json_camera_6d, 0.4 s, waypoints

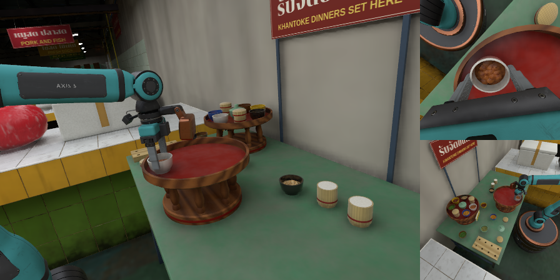R -153 60 769, 14 94 31, 11 -33 94, 77. Base. Camera 465, -13 -94 -31
{"arm": {"position": [-0.153, 0.060, 0.769], "rotation": [-0.984, 0.096, 0.149, 0.110, -0.328, 0.938], "gripper": 0.077}, "base": [0.000, 0.000, 0.000]}

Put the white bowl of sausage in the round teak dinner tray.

{"arm": {"position": [-0.152, 0.061, 0.769], "rotation": [-0.986, 0.098, 0.136, 0.097, -0.330, 0.939], "gripper": 0.092}, "base": [0.000, 0.000, 0.000]}
